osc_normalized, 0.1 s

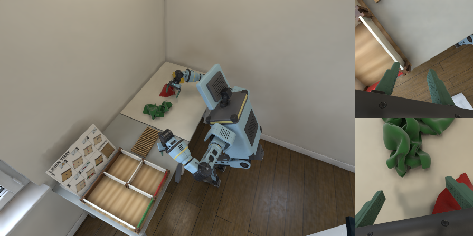R 672 -126 898, 12 43 -89, 99 -8 9, 110. L 378 517 989, 0 0 -100, -71 -71 0, 50. Base. Camera 46 1110 2191, 26 -59 -77, -89 -45 4

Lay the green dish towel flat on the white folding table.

[0.014, 0.053, -0.001, -0.090, -0.015, 0.001, -1.00, 0.000, 0.000, 0.000, 0.000, 0.000, 0.000, 0.09, 0.000, 0.000, 0.000]
